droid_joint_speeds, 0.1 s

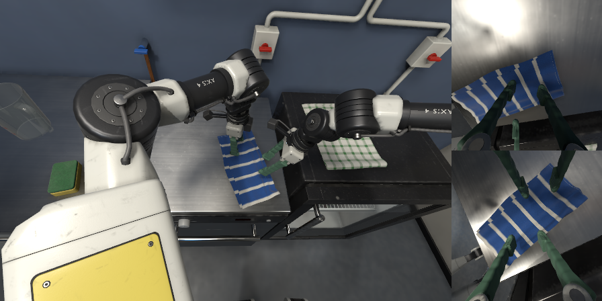R joints 146 6 -114 92 -46 17 -70, 599 61 896, 7 35 -93, 95 -31 -4, 50. L joints 143 19 -111 79 -71 20 44, 678 159 894, 4 -10 -99, 95 -30 7, 50. Torso joints 313. Camera 258 252 1498, 54 -7 -84, -2 -100 7

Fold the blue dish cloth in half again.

[-0.03, 0.00, -0.10, -0.21, 0.16, 0.25, -0.62, 0.59, -0.05, 0.15, 0.17, 0.24, -0.11, -0.11, 0.68, 0.60, 0.000]
